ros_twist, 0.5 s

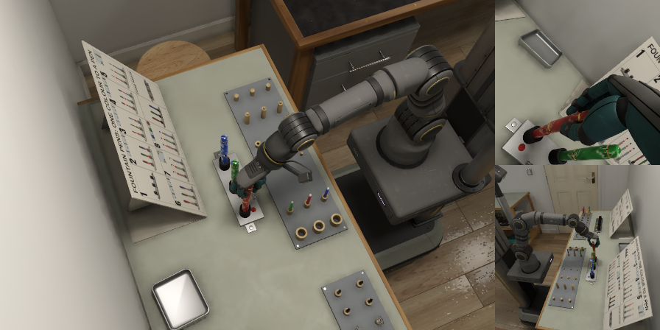R 558 49 1004, 0 0 -100, 100 1 0, 12, tips 14 26 104, 18 49 105, 4 51 106. Base. Camera 776 476 2148, -19 -39 -90, -92 38 3

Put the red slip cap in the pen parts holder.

twist: {linear: {x: 0.002, y: 0.001, z: 0.017}, angular: {x: 0.00, y: 0.00, z: 0.00}}
gripper: {position: 0.000}
thumb: {thumb_x: 0.000, thumb_y: 0.000, thumb_z: 0.000}
index: {index_x: 0.000, index_y: 0.000, index_z: 0.000}
middle: {middle_x: 0.000, middle_y: 0.000, middle_z: 0.000}
cmd_vel: {linear: {x: 0.000, y: 0.000}, angular: {z: 0.000}}
